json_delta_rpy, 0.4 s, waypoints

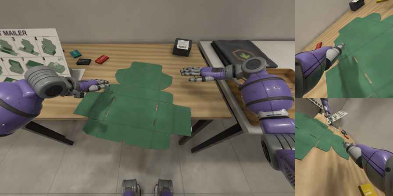R 559 -261 830, 14 26 -96, 43 85 29, 30, tips 56 104 74, 27 144 96, 5 153 102, -18 145 98. L 459 237 839, -9 -2 -100, -97 23 8, 30, tips 55 -104 74, 27 -144 96, 4 -153 102, -18 -145 97. Base. Head 0 55. Camera 170 0 1260, 57 0 -82, 0 -100 0

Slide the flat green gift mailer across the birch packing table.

{"right": {"position": {"x": -76.6, "y": 38.5, "z": -21.5}, "rotation": {"roll": -1.1, "pitch": 0.9, "yaw": -3.4}, "thumb": {"thumb_x": 0.0, "thumb_y": 0.0, "thumb_z": -0.1}, "index": {"index_x": 0.0, "index_y": 0.4, "index_z": -0.7}, "ring": {"ring_x": -0.4, "ring_y": -0.3, "ring_z": 0.4}}, "left": {"position": {"x": 1.2, "y": 33.3, "z": -26.1}, "rotation": {"roll": -3.4, "pitch": -7.0, "yaw": -24.0}, "thumb": {"thumb_x": -0.1, "thumb_y": -0.1, "thumb_z": 0.1}, "index": {"index_x": 0.0, "index_y": -0.3, "index_z": -0.6}, "middle": {"middle_x": 0.0, "middle_y": 0.2, "middle_z": 0.2}}, "base": {"forward": 0.3, "left": 0.1, "turn_left": 0.0}, "head": {"pan": 0.2, "tilt": -0.1}}
